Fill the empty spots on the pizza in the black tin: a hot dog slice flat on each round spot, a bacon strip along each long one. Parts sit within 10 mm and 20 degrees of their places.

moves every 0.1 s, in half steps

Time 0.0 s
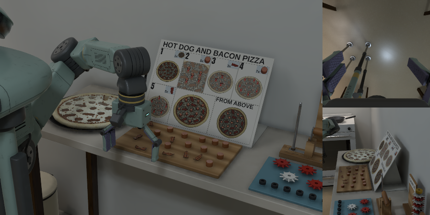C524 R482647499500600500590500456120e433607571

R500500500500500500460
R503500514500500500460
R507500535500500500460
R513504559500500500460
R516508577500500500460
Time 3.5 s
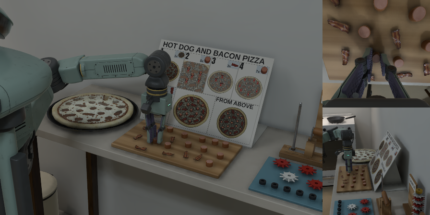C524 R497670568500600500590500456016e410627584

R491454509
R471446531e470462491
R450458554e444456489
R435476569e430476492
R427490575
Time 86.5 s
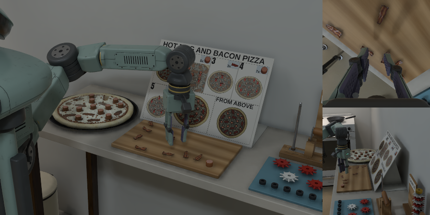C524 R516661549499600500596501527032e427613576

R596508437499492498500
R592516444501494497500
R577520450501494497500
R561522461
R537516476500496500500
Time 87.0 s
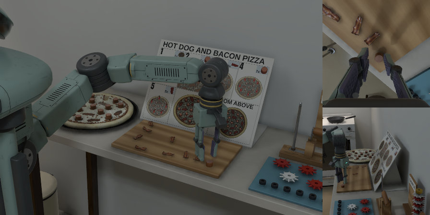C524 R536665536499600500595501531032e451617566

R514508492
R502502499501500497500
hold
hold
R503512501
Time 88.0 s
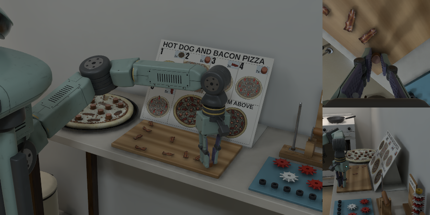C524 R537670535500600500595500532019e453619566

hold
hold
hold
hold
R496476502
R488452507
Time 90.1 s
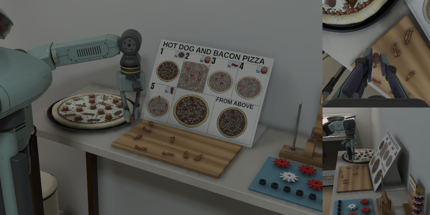C524 R474659588501600500595500532016e386621581

R421500572
R420500570e436492478
R416498568e439478471
R414500569e444490476
R413504574e452508483
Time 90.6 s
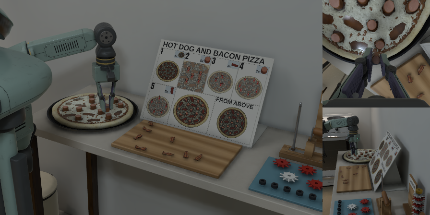C524 R454659604500600500595500532016e370620576

R413506574e458514486
R413502571e463512486
R415502570e471508488
R414504573e475494484
R419512568e479484482
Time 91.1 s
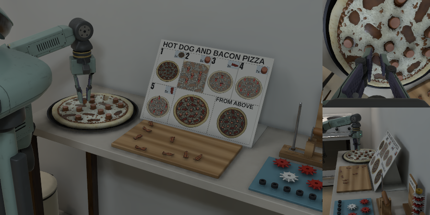C524 R430660625500600499595500532016e360623572

R419516564e483494489
R434518551e486508496
R450516538e490510498
R473510521
hold
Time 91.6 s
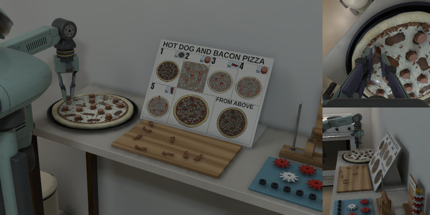C524 R414664637500600500595500532016e357623570

hold
hold
hold
R503514501
R503526501
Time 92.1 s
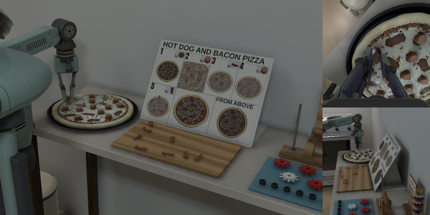C524 R414665637500600500595500532016e357624570

R501526502
R498516501
R498508501
hold
hold
R500502500
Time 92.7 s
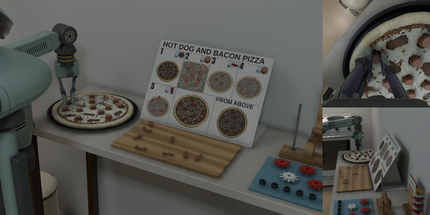C524 R414669638500600500595500532016e356626571

R500502500500500500511
hold
hold
hold
hold
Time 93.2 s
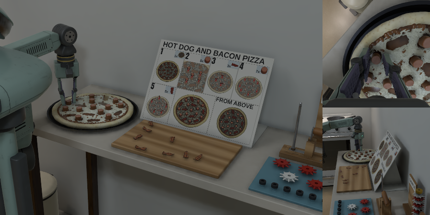C524 R414669638500600500595500532027e356626571

R502484499
R504462495500496500500
R521452475500490500500
R544460447500484500500
R560476425500478500500
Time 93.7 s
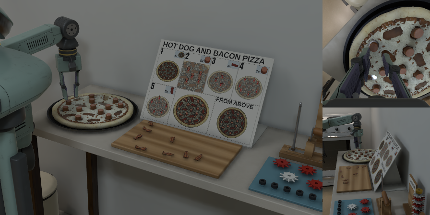C524 R419661633500600500592500538027e357621569

R568486416500476500500
R571496417498476501500
R575504419497476499500
R577506418499476498500
R576504417499476498500
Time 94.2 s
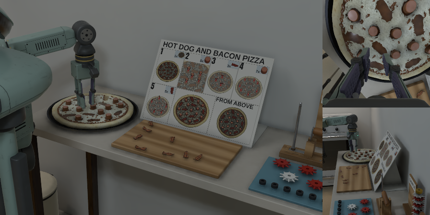C524 R437660611500600501582500557027e359616569

R574504417497476499500
R575504419497474499500
R577504418499476498500e543496520
R575502419500476500500e548500522
R575502415499476498500e555508527
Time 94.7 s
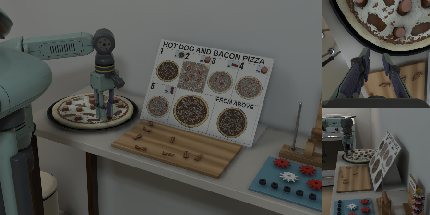C524 R455661591500600500569500572027e369613572

R572498414499476498500e556504524
R570500415499476498500e564500522
R572504418500476500500e575508526
R572514423498476501500e575504521
R568524427497476499500e574502515
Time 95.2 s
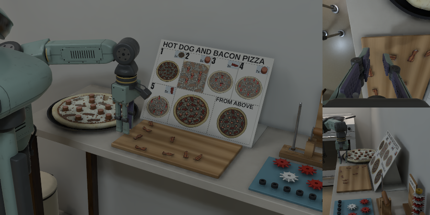C524 R475662567499600500550500587027e387613578

R556526439499480498500e564518518
R543520452499484498500e554524516
R527514470499490498500
R511506487
hold
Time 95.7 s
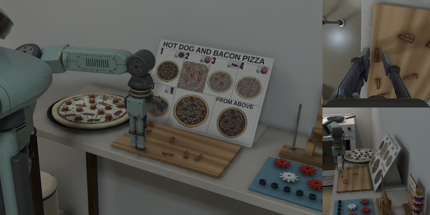C524 R485667557500600500539500592027e399616581

hold
hold
R501512502
R502524504
R502524504
R501512502500500500483
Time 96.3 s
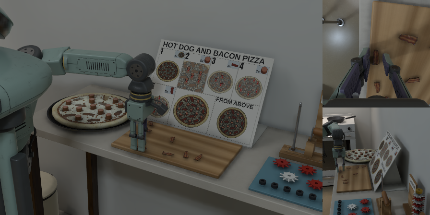C524 R485670557500600500539500592027e398617581

R500506500
hold
hold
hold
hold
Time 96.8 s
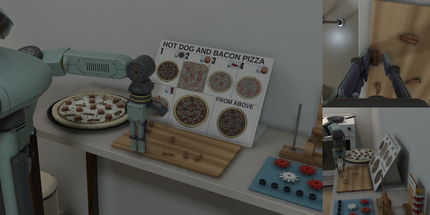C524 R485671557500600500539500592025e399618581

hold
hold
hold
hold
R497474504
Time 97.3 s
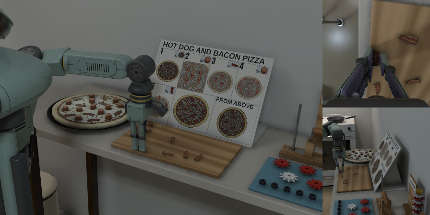C524 R485671557500600500539500592013e399618581

R492450511500498500496
R471446538500494500505
R446460569500492500500
R431478587500490500500
R427492589501490502500
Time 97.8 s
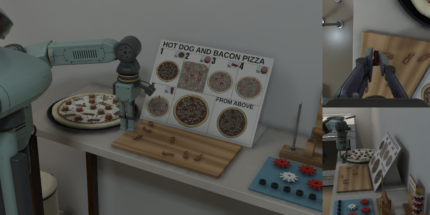C524 R474660572501600499533500594013e387616579

R428498586501490502500
R425500588501490502500
R426500587500490500500
R428500586501490502500
R428502586501490502500
